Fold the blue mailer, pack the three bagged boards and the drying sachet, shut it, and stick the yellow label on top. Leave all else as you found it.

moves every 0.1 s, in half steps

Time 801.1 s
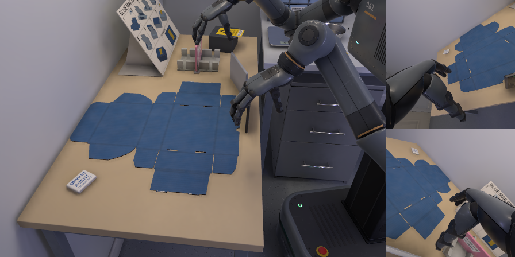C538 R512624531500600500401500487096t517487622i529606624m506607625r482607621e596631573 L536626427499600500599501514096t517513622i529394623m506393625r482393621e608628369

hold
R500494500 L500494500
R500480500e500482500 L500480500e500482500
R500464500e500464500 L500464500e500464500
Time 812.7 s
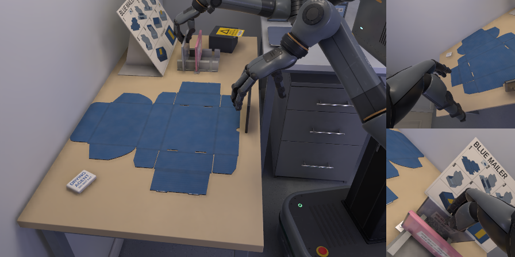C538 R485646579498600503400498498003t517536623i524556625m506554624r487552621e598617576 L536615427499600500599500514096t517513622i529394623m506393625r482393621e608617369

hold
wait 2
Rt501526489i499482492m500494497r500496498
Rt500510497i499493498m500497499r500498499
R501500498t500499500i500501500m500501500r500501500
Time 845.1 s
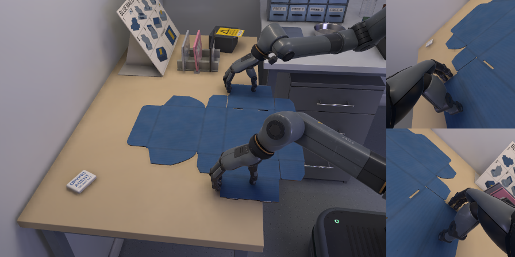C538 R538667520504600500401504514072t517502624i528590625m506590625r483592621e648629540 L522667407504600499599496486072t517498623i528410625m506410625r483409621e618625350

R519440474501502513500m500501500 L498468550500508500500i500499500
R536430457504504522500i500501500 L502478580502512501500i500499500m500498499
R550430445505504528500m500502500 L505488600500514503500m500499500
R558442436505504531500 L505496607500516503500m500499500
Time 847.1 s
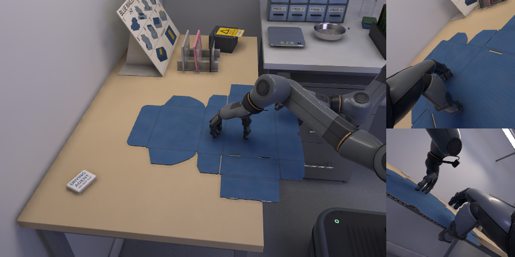C538 R572670478429568516434427515073t517502624i528591625m506591625r483592621e687638527 L525668457499600500592501461073t517498624i528409625m506409624r483409621e604628377

hold
Lm500498501
Lt499500499
hold
Rt500501500
R496502502
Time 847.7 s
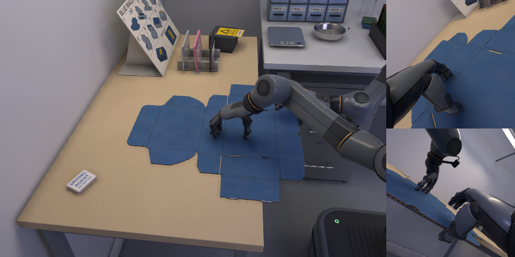C538 R572669478429568516434427515073t517502624i528591625m506591625r483592621e687638527 L525668457499600500592502461073t517498623i528409625m506409624r483409621e605628377

hold
Lm500497501
Lm500497502
Lt500499501
L501516498
L501520498m500497501
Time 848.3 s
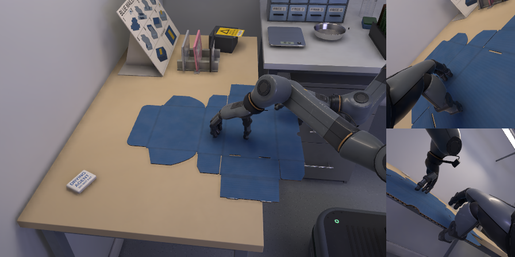C538 R572670479429568516434427515073t517502624i528591625m506591625r483592621e687638528 L525668457498600501592502461072t516498624i528409625m506409625r483409621e605628377

L501522498
L503524500
Lt501500500
Lm500496500
hold
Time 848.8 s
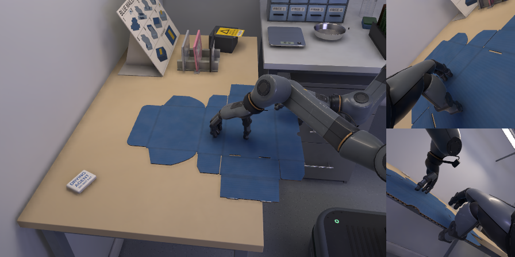C538 R572670479428568516434427515073t517502624i528591625m506591625r483592621e687638528 L525668457498600501592502461073t516498624i528409625m506409625r483409621e605628377

hold
R496482502 Lm500496501
R492462501t500501499 L501524498
R483442503498500496500 Lt501500499
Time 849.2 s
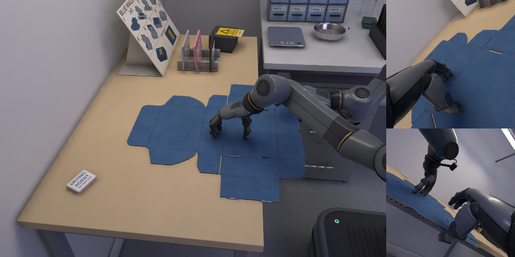C538 R572664479429568516433427515075t517500623i528591625m506591625r483592621e687638528 L525668457499600500592501461073t516498624i528409625m506409624r483409621e604628377

R472430505497502493500 Lm500495501
R453434508498502489500
R433448511497500483500t500503501e454516479 L502526497t502499501
R420468512496498482500e434516482
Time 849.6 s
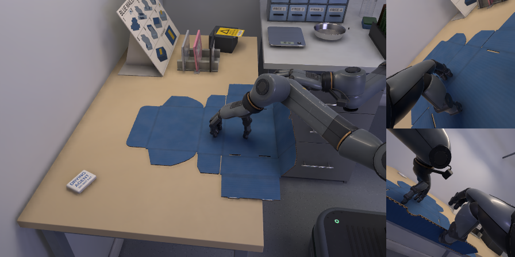C538 R561652481436575515427434517077t515498623i528591625m506591625r483592621e683641524 L525668457499600500592501461073t517497623i528409625m506406625r483409621e604628378

R416490511496500482500t502505501e425514481 Lm500498501
R420512509496500485500t503508501 Lm500499501
R425528508497500488500t504509501 Lt501502500m500500501
R444534506496500492500t504509501
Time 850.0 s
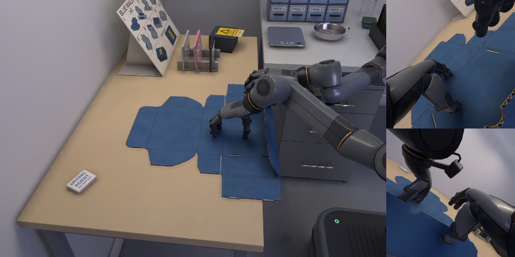C538 R546654483444582513420443518076t515499623i528591625m506591625r483592621e668643520 L525668457498600501592502461072t517496624i528409625m506406625r483409621e604628377

R464530506498500496500t504509501 Lt501503500m500501501
R480520503t505509501
R489516502500502500500t505510501 L504526498m500502501
Rt505511501 Lt500505500
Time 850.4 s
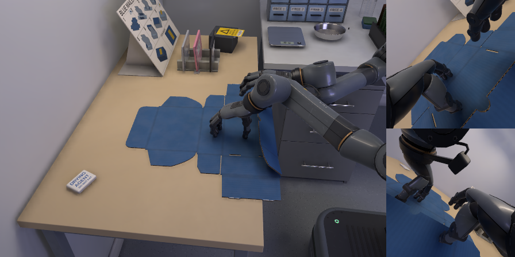C538 R544656483446583512419445518076t515499623i528591625m506591625r483592621e665643519 L525668457498600500592502461072t517495624i528409625m506405625r483409621e604628377

Rt506511501 L502528497m500504500
R492512501t506512502 Lt500506500
R502502501499502502500 L502530497m500504500
R517490500t506512502 Lt501506499m500504500
